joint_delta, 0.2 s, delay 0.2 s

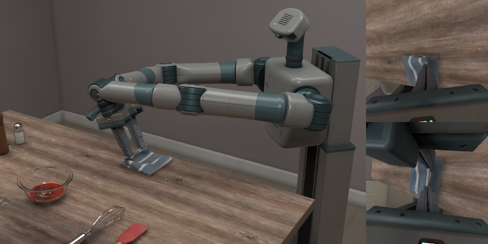R joints 85 25 -78 75 -63 85 -172, 644 -19 43, -29 53 -80, 58 -57 -59, 3. L joints 100 -5 -108 35 -66 109 84, 699 40 46, -33 17 -93, 67 -66 -36, 2. Torso joints 633. Camera 856 1739 888, -19 -90 -39, -98 21 0

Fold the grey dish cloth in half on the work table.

R485497514492486509494497 L491492497484495497493501
